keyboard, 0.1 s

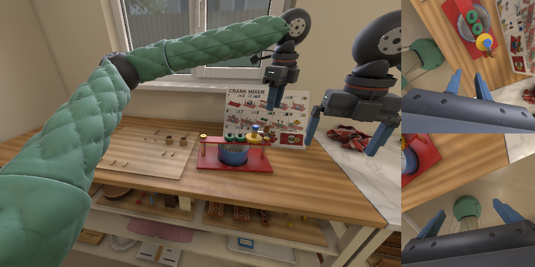R 320 200 313, 0 100 0, 93 0 -37, 110. L 237 166 497, 0 100 1, 76 0 65, 31. Base. Camera 461, 0 48 88, 100 0 0

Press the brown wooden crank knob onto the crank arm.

L> a2 r2 s6
